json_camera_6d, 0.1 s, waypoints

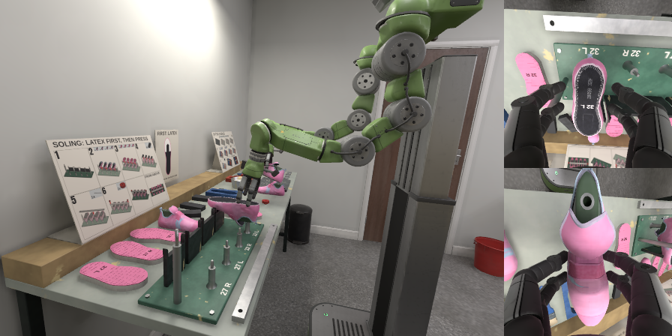R 68 16 1262, -16 96 -23, -21 -26 -94, 46, tips 18 -34 146, 18 28 146, -18 36 146, -18 -38 146. L -20 111 868, -24 94 25, -23 19 -95, 68, tips 19 43 147, 18 -41 147, -18 -46 147, -18 41 147. Base. Camera 1219, 5 -98 -18
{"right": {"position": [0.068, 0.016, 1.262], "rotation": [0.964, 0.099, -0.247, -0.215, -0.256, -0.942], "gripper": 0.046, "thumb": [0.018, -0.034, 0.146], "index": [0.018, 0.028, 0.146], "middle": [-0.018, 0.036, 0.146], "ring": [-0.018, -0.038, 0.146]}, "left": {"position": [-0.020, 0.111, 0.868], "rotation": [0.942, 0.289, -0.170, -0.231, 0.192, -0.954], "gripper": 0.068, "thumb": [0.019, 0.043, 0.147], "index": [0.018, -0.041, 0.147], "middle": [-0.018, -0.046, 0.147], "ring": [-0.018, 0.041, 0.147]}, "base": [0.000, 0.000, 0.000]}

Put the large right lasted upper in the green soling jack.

{"right": {"position": [0.069, 0.004, 1.238], "rotation": [0.963, 0.098, -0.250, -0.191, -0.409, -0.892], "gripper": 0.032, "thumb": [0.018, -0.027, 0.145], "index": [0.018, 0.017, 0.143], "middle": [-0.018, 0.029, 0.145], "ring": [-0.018, -0.028, 0.145]}, "left": {"position": [-0.016, 0.073, 0.862], "rotation": [0.944, 0.281, -0.174, -0.232, 0.190, -0.954], "gripper": 0.087, "thumb": [0.019, 0.053, 0.146], "index": [0.018, -0.053, 0.146], "middle": [-0.018, -0.055, 0.147], "ring": [-0.018, 0.052, 0.147]}, "base": [0.000, 0.000, 0.000]}
